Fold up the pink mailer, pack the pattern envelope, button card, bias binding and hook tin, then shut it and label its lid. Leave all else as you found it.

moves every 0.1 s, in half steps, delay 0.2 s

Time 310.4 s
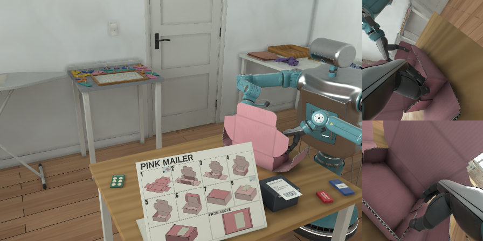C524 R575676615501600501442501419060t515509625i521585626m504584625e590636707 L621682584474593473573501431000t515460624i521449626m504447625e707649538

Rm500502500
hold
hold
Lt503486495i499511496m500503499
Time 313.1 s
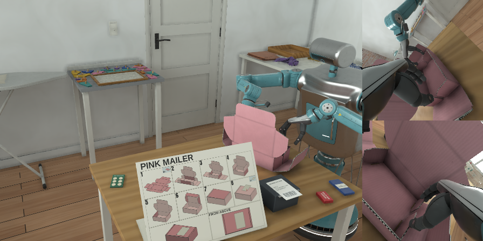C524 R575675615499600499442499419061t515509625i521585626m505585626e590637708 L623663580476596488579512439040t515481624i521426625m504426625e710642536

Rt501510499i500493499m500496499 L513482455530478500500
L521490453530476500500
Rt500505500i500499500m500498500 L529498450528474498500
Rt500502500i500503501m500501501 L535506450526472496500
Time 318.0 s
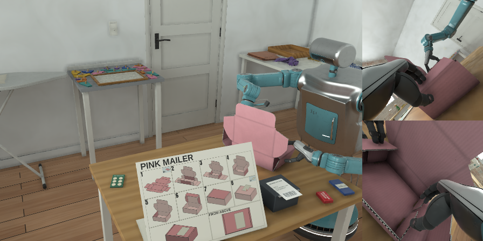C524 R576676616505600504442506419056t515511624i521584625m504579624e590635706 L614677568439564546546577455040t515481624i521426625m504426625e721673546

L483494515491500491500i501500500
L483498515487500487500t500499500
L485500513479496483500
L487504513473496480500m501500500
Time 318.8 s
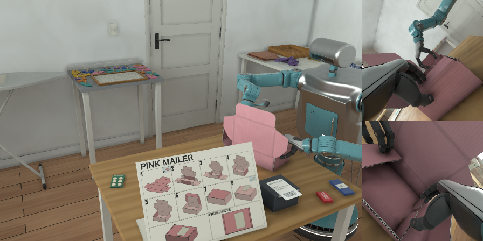C524 R576676616505600504442506419056t515511624i521584625m504579624e590635706 L609677573453584528561553441040t515480624i522426625m504426625e714662541

L496510506473494488500e485468491
L496510504476494496500t500498500i500502500
L496506502484498499500t501495500i499504500m500502500
hold
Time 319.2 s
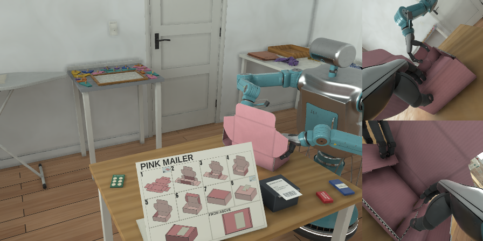C524 R576676616505600504442506419056t515511624i521584625m504579624e590635706 L608679574463592509568534435039t515480624i521426625m504426625e710654539

Lt500496500
Lt500498500i500502500
L498504500498498500500t500499500i500501500
L498508502490496499500
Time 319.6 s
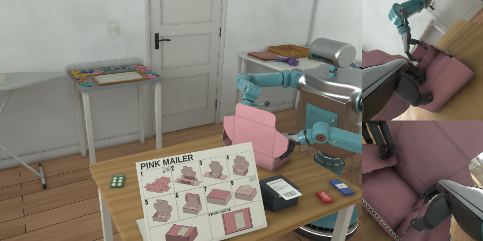C524 R576676616505600504442506419056t515511624i521584625m504579624e590635706 L608679574463593505568531434036t515479624i521427625m504428625e710652538

L496512504480496497500t499500500m500499500
L496514506474496496500i501500500
L496514506474496496500
L496510502482498497500
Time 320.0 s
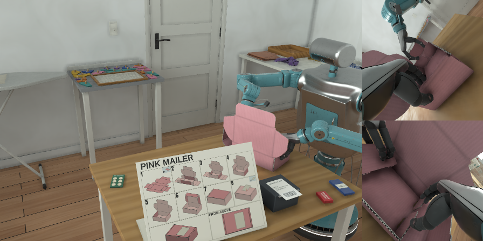C524 R576676616505600504442506419056t515511624i521584625m504579624e590635706 L608680574463593494570524433037t515479624i521427625m504427625e709651538

L498506500t501500500
hold
Li499500500
hold
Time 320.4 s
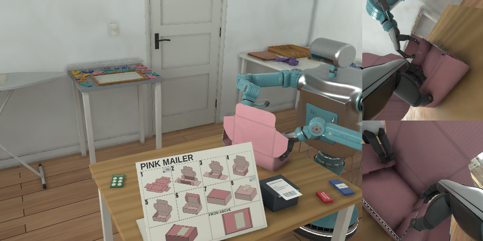C524 R576676616505600504442506419056t515511624i521584625m504579624e590635706 L608681574465592484571515432038t514480624i522427625m504427625e706650539

L498504500498500500500
L498508502488500499500
L496512504476498496500
L496514504470498498500
L498516504470498500500
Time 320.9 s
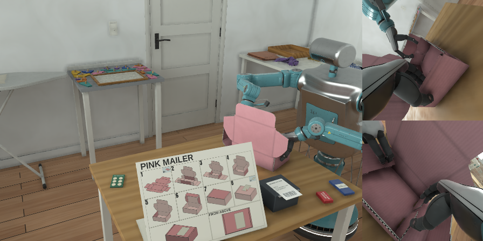C524 R576676616505600504442506419056t515511624i521584625m504579624e590635706 L608682575465591478572511431038t515480624i521426625m504427625e706650539

L500514502472500504500
L498512504474500506500
L498508502484500503500
hold
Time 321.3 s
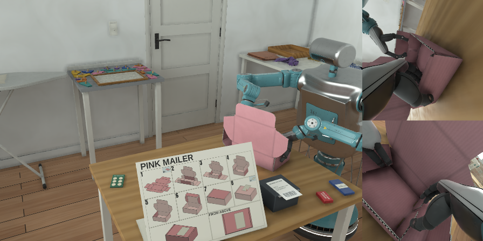C524 R576676616505600504442506419056t515511624i521584625m504579624e590635706 L608684575464584459572497431039t515480624i521426625m504427625e702650540

hold
L504506494495500510500t500497500i501501500
L507508488487500519500t500493499i501503500m500502500
L511510485483500523500t501490499i500506499m500503500
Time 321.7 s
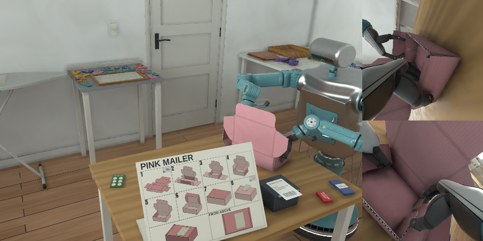C524 R576676616505600504442506419056t515511624i521584625m504579624e590635706 L608685575463581455572495431039t515481624i521426625m504427625e702650540

L511508485485502523500t500495499i500505499m500502500
L507506490491502515500t500497500i499507499m500502500
L502502494t500497499i500507499m500503499
hold
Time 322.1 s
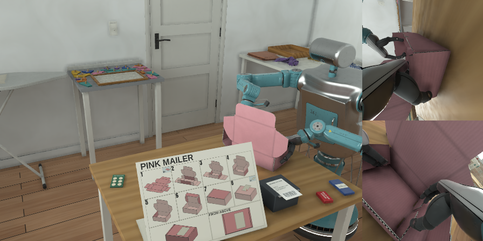C524 R576676616505600504442506419056t515511624i521584625m504579624e590635706 L610686572450569448572500431030t516473624i521426625m504429625e709655539

Lt500495499i500509499m500503500
Lt500496499i499509498m500502500
Lt500495499i499510498m500502500
R500516502 Lt501494499i500510498m500503500
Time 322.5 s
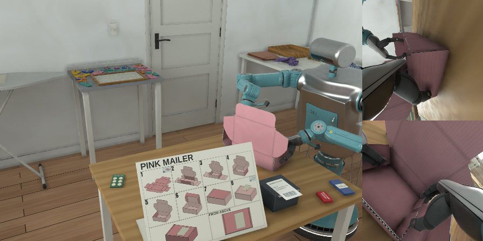C524 R576676616505600504442506419056t515511624i521584625m504579624e590635706 L610686572449568447572500430024t516469623i521428626m505432624e710655539

Lt501493498i500510498m500503499
Lt501492498i500511498
Lt501491497i499512497m500503499
Lt501490497i499513497
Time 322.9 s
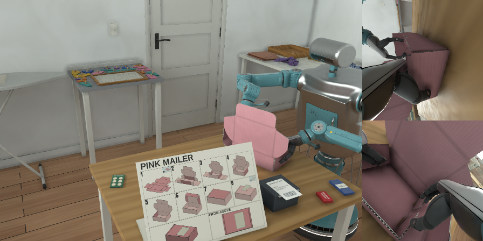C524 R576676616505600504442506419056t515511624i521584625m504579624e590635706 L610686572449568447572500431020t516468623i521430625m505435624e710655539

Lt501489497m500503499
Lt501488497i500514497m500503499
Lt501487496m500504499
Lt501486495i500515496
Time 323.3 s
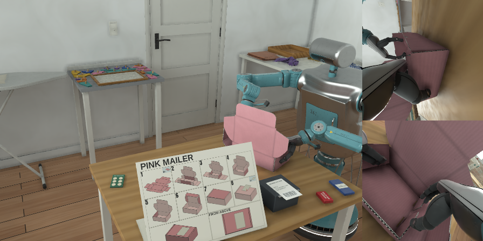C524 R576676616505600504442506419056t515511624i521584625m504579624e590635706 L610686572449568447572500431019t516467623i521431625m505435624e710655539

Lt501484495i499516496m500505499
Lt501483494i499517495
hold
Lt502480493i499518494m500506498
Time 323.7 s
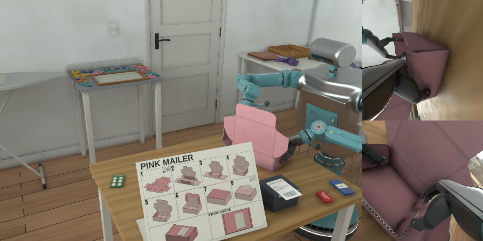C524 R576676616505600504442506419056t515511624i521584625m504580624e590635706 L610686572449568447572500431017t516466623i522432626m504437624e710655539

hold
Lt502481493
L500508498t501484494i499516495
L500512496t501486495i499515496m500504499
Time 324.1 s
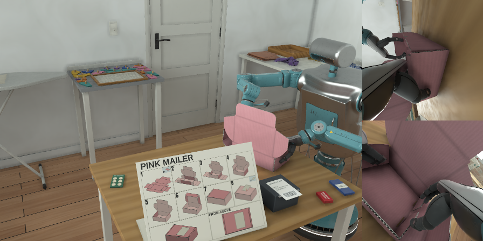C524 R576676616505600504442506419056t515511624i521584625m504579624e590635706 L610686572449568447572500431016t516466623i522433625m504437624e710655539

L500518496t501487496i499514496
L500524496t502488496i499513497
L500530496t503489497i499511497m500503499
L500530498
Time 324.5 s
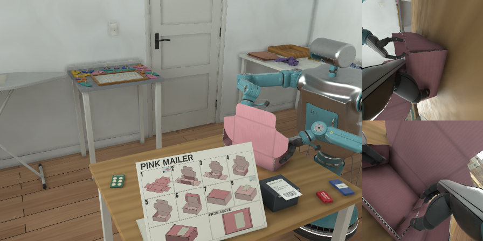C524 R576676616505600504442506419056t515511624i521584625m504580624e590635706 L610687572449568447572501431014t514465622i522435625m504438624e710656539

L500524498t504489497i500506498
Lt504488496i500507498
Li500506499m500502500
hold
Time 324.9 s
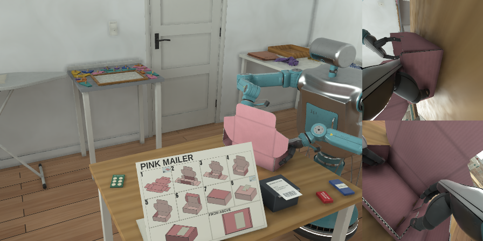C524 R576676616505600504442506419056t515511624i521584625m504580624e590635706 L610689571449568447572501431011t513465623i521438624m504439624e711657540

Lt505489497
L498520498t505484495i499510497m500504499
L500526498t506483494m500504498
L500532498t506481493i500511496m500505498e504506502
L500538498500500498500t504483494i500512495e504508504
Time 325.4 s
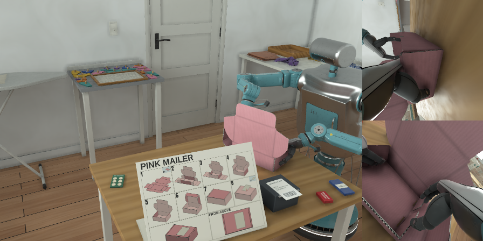C524 R576676616505600504442506419055t514512624i521584625m504580624e590635706 L610689571449568447572501431010t513465623i520439625m504440624e711657540

L502540498
Li500510497
L500538496
hold
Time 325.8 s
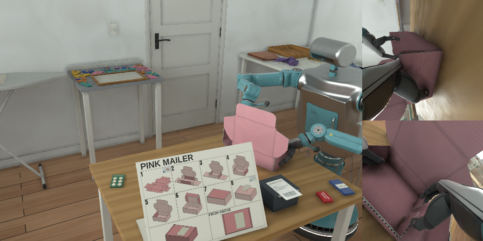C524 R576676616505600504442506419055t515512624i521584625m504581624e590635706 L610690572450569447573501432006t512464622i521443623m504442623e711656540

hold
hold
Lt505487496i499503499m500500501
L502534496494504500500t505489497i499502499m500499501
L502534494490504497500t505491498i500501500m500498501
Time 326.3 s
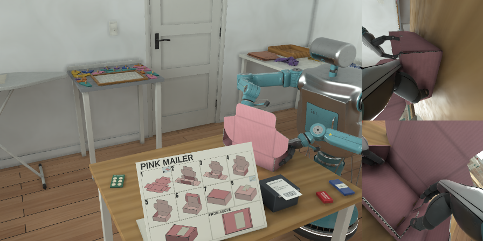C524 R576676616505600504442506419055t515512624i521584625m504581624e590635706 L610690572451570448573500432005t511464623i521445623m504444623e710656540

L502534494488504497500t505493499i501500500
L502532494488502497500t504494499
L502530494490502499500t503495499i500500499
L502528494t503493498i499502499m500501500
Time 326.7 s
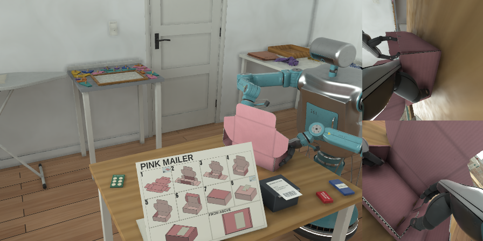C524 R576676616505600504442506419056t515512624i521584625m504581624e590635706 L611691572454570446573495432007t513465623i521443624m504442624e709656540

Lt502494499
Li500502500
Lt502492498i500504500
Lt503485495i500508498m500503499
Lt504481493i499511496m500505498
hold
Lt504480493i499511496m501505499
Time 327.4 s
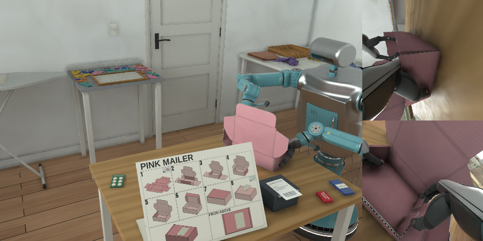C524 R576676616505600504442506419056t515512624i521584625m504580624e590635706 L611691571455570445573493432005t514463623i521443624m504443624e708655540

hold
hold
Lt504481492
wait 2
L502532494
hold
L502528494
L502520494
L502512494
L502506494
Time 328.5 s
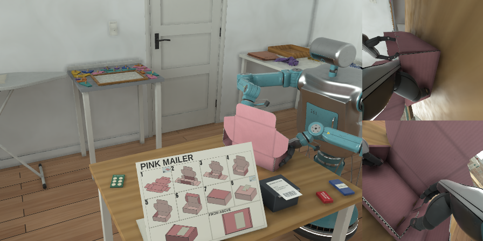C524 R576676616505600504442506419056t515512624i521584625m504580624e590635706 L611691571455570445573493432004t514463623i520444624m505444624e708655540

hold
hold
L500500498t502486495i500509496m500504498
L500494502t500495499i500503499m500501500
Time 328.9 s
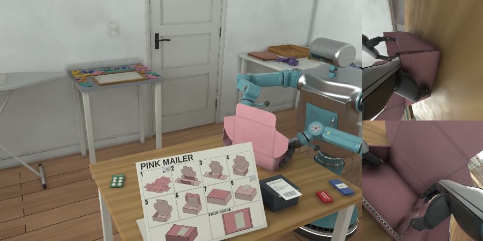C524 R576676616505600504442506419056t515511624i521584625m504580624e590635706 L611690571455570444572492432004t515463623i520443625m505444625e708655540

L500488502t500501500i500499500m500499500
L500484500t499501500
L502480500t499501499i500498500m500498500
L502478502t499502500i500498500m500498500
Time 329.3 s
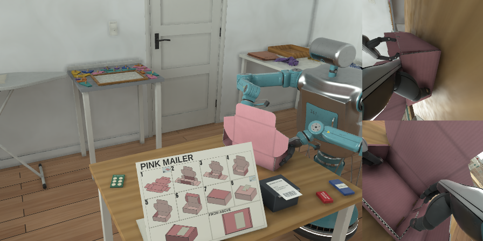C524 R576676616505600504442506419056t515511624i521584625m504580624e590635706 L611689572455569443573492432006t515464624i520443625m505443625e707655540

L500486502t500506500i500494500m500493500
Lt500508500i500492500m500492500
Lt501506500
Li501497500
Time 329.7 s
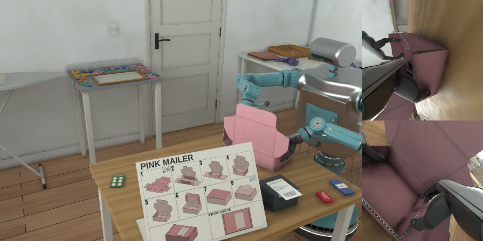C524 R576676616505600504442506419056t515511624i521584625m504580624e590635706 L611685572453568443572492431012t514467624i520439625m505440625e708653539

hold
Lt500501500m499499500
Lt500501500
L498504498t500501500
Lt500501501
L498504500
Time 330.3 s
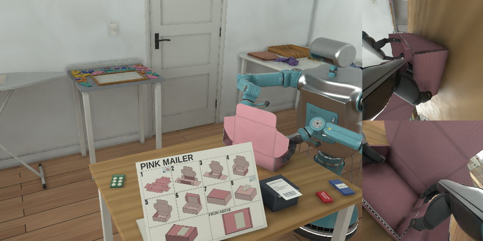C524 R576676616505600504442506419056t515511624i521584625m504580624e590635706 L611685572453568443572492431025t515473624i521433625m504433625e707653539

hold
hold
Rt501508500i500492500m500498501 L500506500504500502500t500494500i500504500m500505500
R498514502t501518499i500486499m500495500 L502508502506500506500
R498508502t502527496i500481497m500492499 L504510502507500508500
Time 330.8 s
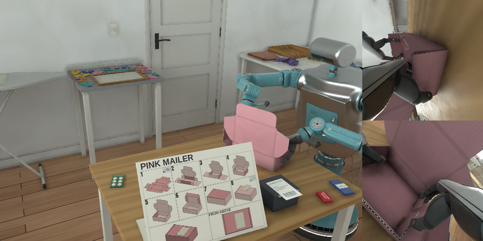C524 R576676616505600504442506419056t515511624i521584625m504580624e590635706 L611685572453568443572492431026t515474625i521433625m504432625e707653540

R498496500t502529494i499483497m500491499 L502510502507500508500t500495500i500504500m500505500
R502476502i499487497m500491499 Lt500496500m500505500
R506456504t499486503i500509502m500502502 Lt500495500i500504500m500505500
R510442507t498479505 L502500500t500500499i500504500m500505500
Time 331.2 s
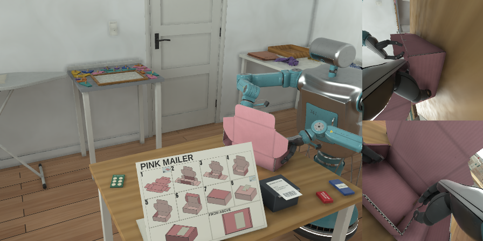C524 R576676616505600505442507419020t517534621i521565623m504572624e590635706 L612687573450568446573499431015t515468625i521437625m504438625e711655539

R515432509 Lt500501500i500504500m500505500
R519426509 Li500504500m501500500
R516430507 Li500504500
R510458505 L500502500i500505500
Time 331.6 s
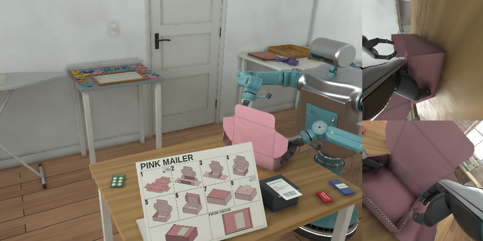C524 R578665617505600505442507419036t515522624i521573625m504573625e590630707 L612687573450568447573500431009t515467624i521442625m504443626e711656539

R504486502 Lt500493498i499503499m500503499
Lt502483494i499508496m500507497
Lt503473489i499514493m500510496
Lt503473489i499516492m500509496
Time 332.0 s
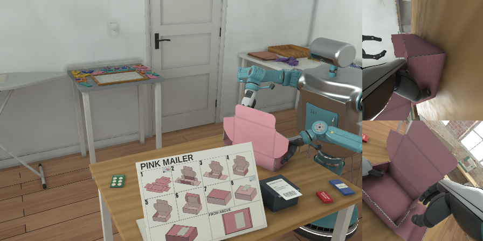C524 R581655619505600505442507419040t515519624i521574625m504574626e590625706 L612687573450568447573500431008t515467625i521445626m505443625e711656539

hold
L500500500
L500498500
hold
hold
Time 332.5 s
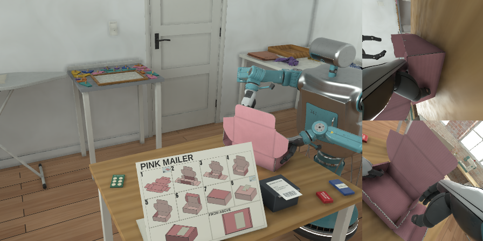C524 R581655618505600505442507419040t515519624i521574625m504574626e590625706 L612687573450568447573500431004t515464624i521446625m504445625e711656539

hold
L500500500500502500500
R498500504500498500500 L498502502500506500500
R493500518492488499500 L496502502500510500500
R488502533484478497500 L494502504500514500500
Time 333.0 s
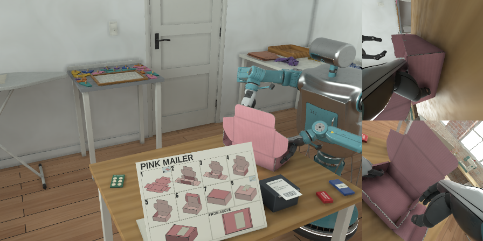C524 R581655618505600505442507419040t515519624i521574625m504574626e590625706 L612687573449568447572499430004t515464624i521446625m504445625e711655539

R487502541482472497500e499524574 L494502506500518500500
R487502541480472497500e503522572 L494502506502518500500
R485502541480472495500 L492502507502518500500
R485502543480472495500 L492502507500516500500e500482496
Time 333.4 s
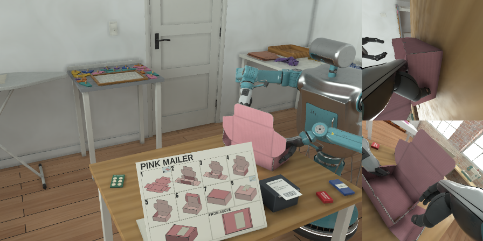C524 R578655625506600495456499410040t515519624i521574625m504574626e589629717 L610687574444568453564500423003t515464624i521445625m504446625e712654539

R485502543480472495500 L494502504500512500500
R483504545480472495500 L496502502500508500500
R479508549480472495500 L498504502500506500500
R473512554478476493500
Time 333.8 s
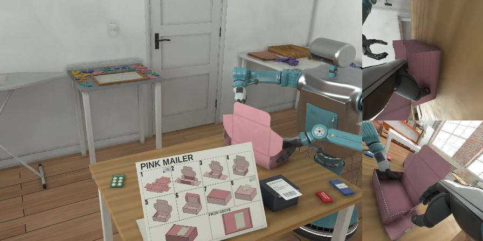C524 R576655634512598482475485404040t515519624i521574625m504574626e592634730 L609687575439568459556500417003t516464624i521445625m504446625e712651538

R466522560477490487500 L500502500
R460536565479502483500
R463554552481512479500
R474566532482516477500
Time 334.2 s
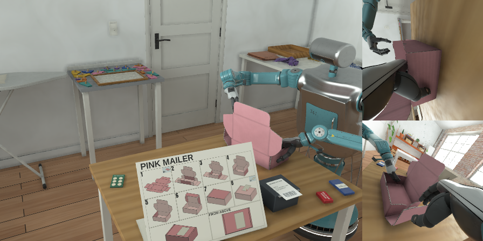C524 R570659645521592468485471406040t515519624i521574625m504574626e596641741 L609687575438568460554500416003t516464624i521445625m504446625e712650537

R487572511485514479500
R496568498487510483500e515530511 Lt502476490
R500544496491506491500
R500516498
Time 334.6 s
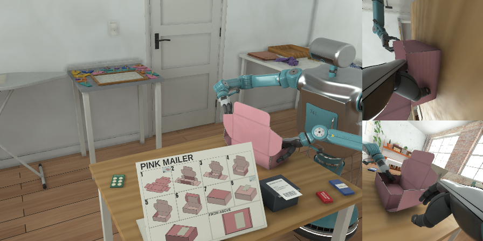C524 R566672650531583454471462412040t515519624i521574625m504574626e601649748 L609687575438568460554500416003t515464624i521445625m504446625e712650537

hold
hold
hold
L500504500500504500500
L500504500500508500500
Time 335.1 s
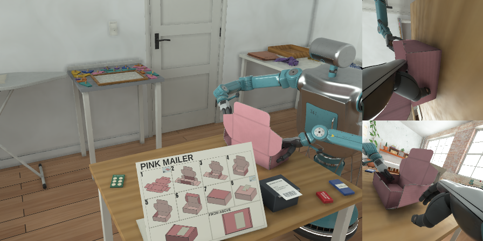C524 R566676650532581451469460414040t515519624i521574625m504574626e602651749 L609687575438568460554500416003t515464624i521445625m504446625e712651537

L500504500500512498500
L500502498500514498500
L500502498500514500500
L500502498500510500500
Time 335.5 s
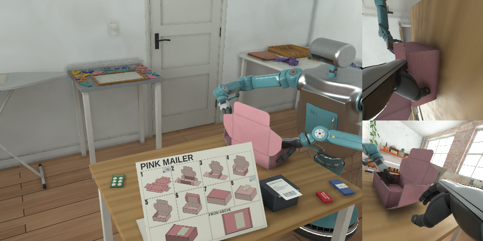C524 R566676650532581451469460414040t515519624i521574625m504574626e602651749 L609687575436568464549500413003t516464624i521445625m504446625e712649537

L500502498500506500500
Lt500476490
hold
hold
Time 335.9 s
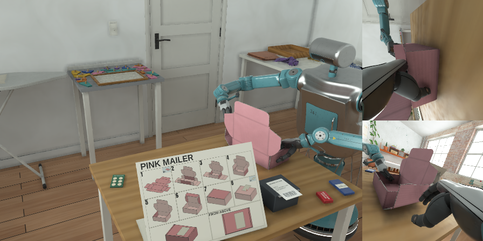C524 R566676650532581451469460414040t515519624i521574625m504574626e602651749 L609687575434568468544500410003t516464624i521444625m504446625e713647536

R483502481500490500500 L498506502500490500500
R467502462500484500500 L498508504500478498500
R479502455500488500500 L498510504500472498500
R502502464498494500500 L498512502500472500500
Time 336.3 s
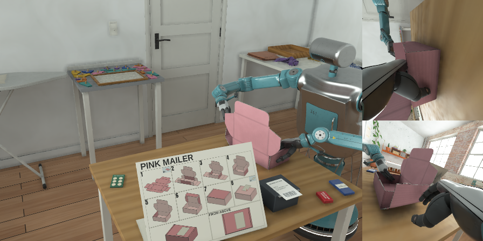C524 R564676647534581452473460412040t515519624i521574625m504574626e601652746 L609687575436568465548500412003t515464624i521445625m504446625e713648537

R512500471490490505500 L500516500500482500500
R508498475485482509500 L500524500
R505500480481478511500 L500528498
R503502482479478511500 L500532498
